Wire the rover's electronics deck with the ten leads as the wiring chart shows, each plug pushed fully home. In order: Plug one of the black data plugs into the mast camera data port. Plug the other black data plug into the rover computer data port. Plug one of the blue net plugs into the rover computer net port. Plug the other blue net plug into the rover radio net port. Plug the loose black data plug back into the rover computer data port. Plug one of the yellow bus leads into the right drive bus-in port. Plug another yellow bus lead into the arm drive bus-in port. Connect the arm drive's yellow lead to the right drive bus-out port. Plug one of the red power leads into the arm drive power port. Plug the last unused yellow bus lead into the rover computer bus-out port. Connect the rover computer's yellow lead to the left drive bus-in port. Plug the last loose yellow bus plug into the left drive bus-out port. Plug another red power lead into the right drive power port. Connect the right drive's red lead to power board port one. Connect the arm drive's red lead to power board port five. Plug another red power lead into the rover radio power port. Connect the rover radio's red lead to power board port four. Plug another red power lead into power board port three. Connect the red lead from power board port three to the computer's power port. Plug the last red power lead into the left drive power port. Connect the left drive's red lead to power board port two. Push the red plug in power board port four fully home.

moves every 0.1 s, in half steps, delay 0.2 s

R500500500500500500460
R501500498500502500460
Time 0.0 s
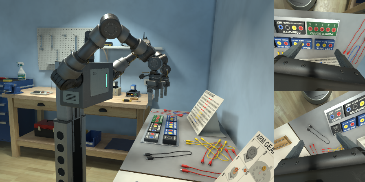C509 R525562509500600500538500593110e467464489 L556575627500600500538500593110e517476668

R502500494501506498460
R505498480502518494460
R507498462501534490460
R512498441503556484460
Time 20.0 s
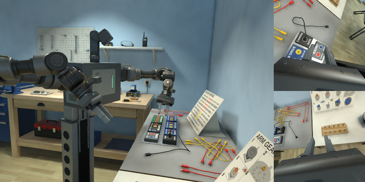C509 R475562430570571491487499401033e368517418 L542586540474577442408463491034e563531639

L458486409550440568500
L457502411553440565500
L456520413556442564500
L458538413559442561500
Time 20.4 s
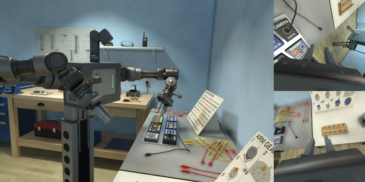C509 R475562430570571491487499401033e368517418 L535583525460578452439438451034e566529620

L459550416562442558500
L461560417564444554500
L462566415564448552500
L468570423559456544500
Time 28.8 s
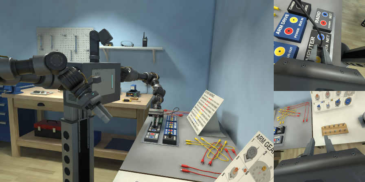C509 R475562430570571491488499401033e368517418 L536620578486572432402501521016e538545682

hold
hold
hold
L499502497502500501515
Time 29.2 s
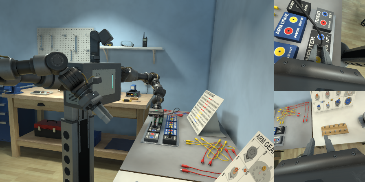C509 R475562430570571491488500401033e368517418 L536620578486573434402500521016e538545681

hold
hold
hold
L501496503
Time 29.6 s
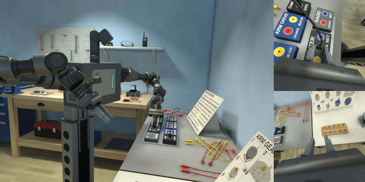C509 R475562430570571491487500401033e368517418 L536620577486574434402500521031e539545681

L501488509
L504474520
L508454539
L511438555
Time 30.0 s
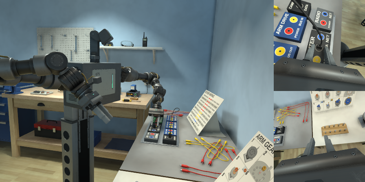C509 R475562430570571491487500401033e368517418 L536619578486574434402500521031e538545681

L513434560
L515442554
L520454541502496501500
L532458537504490499500
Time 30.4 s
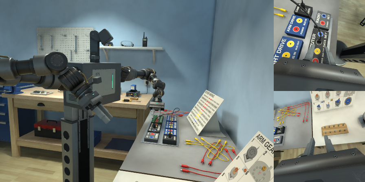C509 R475562430570571491488500401033e368517418 L538608588486574434402500521031e531536689

L551450548508480501500
L573436564511472500500
L591422578511466498500
L602412589511460498500
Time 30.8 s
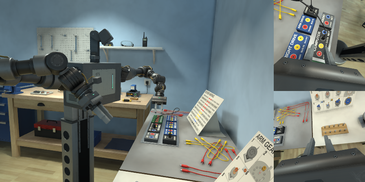C509 R475562429570571491488500401033e368517418 L546598597492576436401500512031e524530695

L606412592510458497500
L606420592508456496500e474490514
L611432594506454494500e485496507
L615446595505452493500e494500504
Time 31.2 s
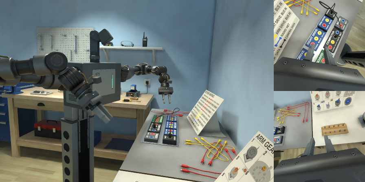C509 R475562430570571491488500401033e368517418 L564582614509580441401501486031e515525699

L624464600501450492500
L628482602499450491500
L633500606496448488500
L630518607494450487500
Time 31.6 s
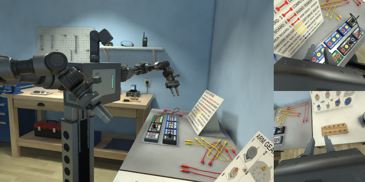C509 R475562430570571491488500401033e368517418 L586573632530580448410505456031e513524701

L622542604492452487500
L616562600490454486500
L609576595488456485500
L603582593486458485500
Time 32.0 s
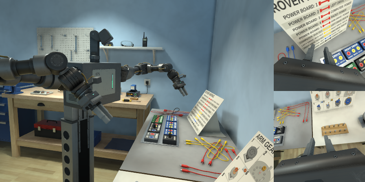C509 R475562430570571491488500401033e368517418 L610577652550575457429508430031e515525700

L599590594484460484500
L592592589484464484500
L582588580486470487500
L569584564488476487500
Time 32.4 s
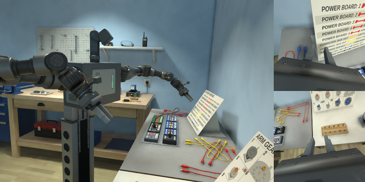C509 R475562430570571491488500401033e368517418 L629592670567566465450505413031e520528697

L547584542493484491500
L527580524496490494500
L513558511
L505534504
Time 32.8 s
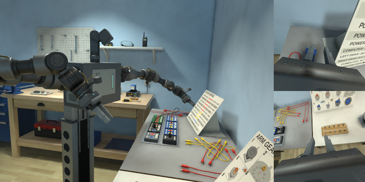C509 R475562430570571491488500401033e368517418 L640608681575559470463501407031e530537690

L502514501501498498500
hold
hold
hold
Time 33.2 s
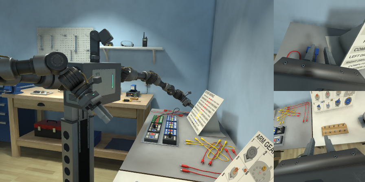C509 R475562430570571491488500401033e368517418 L642613682576558471464501407031e533542686

L506508496
L511520493
L513536494498502499500
L510548495
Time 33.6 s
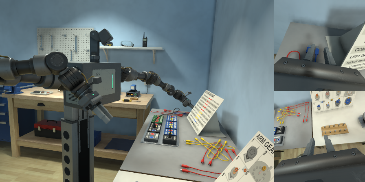C509 R475562430570571491488500401033e368517418 L642614682576558472465501406031e534543686

L507554498
L504552499
L502538501
L500524500
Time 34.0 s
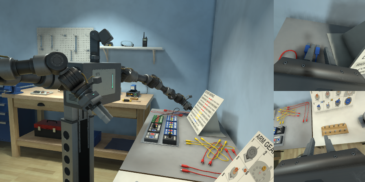C509 R475562430570571491488500401033e368517418 L644623681576558470464500407031e537551681

L498510499
L498504499
hold
hold
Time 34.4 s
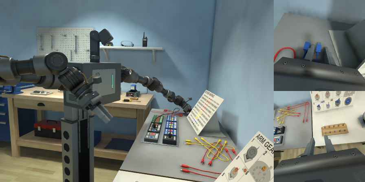C509 R475562430570571491488500401033e368517418 L644628681576557470464500407031e539556678

L500500500500500500468
hold
hold
hold
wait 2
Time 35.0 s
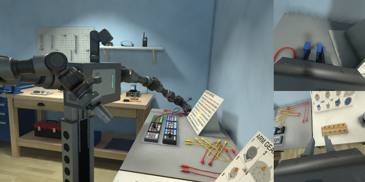C509 R475562430570571491488500401033e368517418 L644628681576557470464500407015e539556678

L500494500
L503480499
L503452499
L500422500
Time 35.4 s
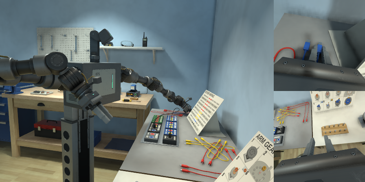C509 R475562430570571491488500401033e368517418 L644627681576557470464500407015e539556678

L495406502498500499500
L496414501492502499500
L498412499486504497500
L501396496478506497500
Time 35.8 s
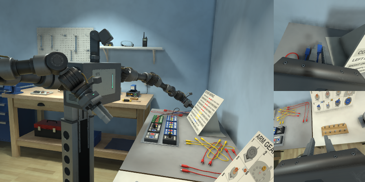C509 R475562430570571491487500401033e368517418 L644613681577557470464500407015e536546684

L499374496472508495500
L496356494469508491500
L490348492469508487500
L486348487469508485500
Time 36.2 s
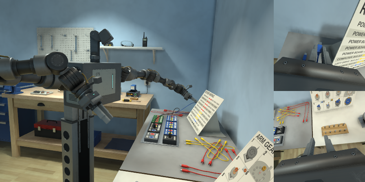C509 R475562430570571491487500401033e368517418 L644593680577550460461487409015e531538689

L486352485470508483500
Re500498500 L488350487468508482500e467484522
L489348490469506481500e473492518
L490344492469506479500
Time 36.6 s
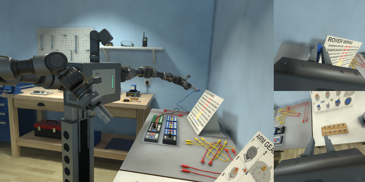C509 R475562430570571491487500401033e368517418 L642564678579533448454474415014e524531695

L487346493469508479500
L482346492470512477500
L465354484471516479500
L443366469473524480500
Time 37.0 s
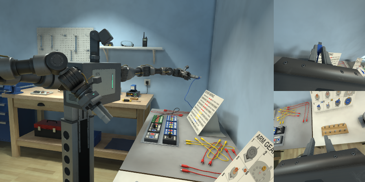C509 R475562430570571491487500401033e368517418 L639532676578508438445463425014e519529698

L417384454476532485500
L391406443479542488500
L374438435484550497500
L368472430490554503500
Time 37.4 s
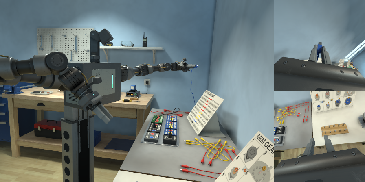C509 R475562430570571491488500401033e368517418 L628511670568491428431459440014e515528700

L364498427495556507500e461524520
L362510428497558509500e463528515
L359514432499560510500
L356516433500560511500
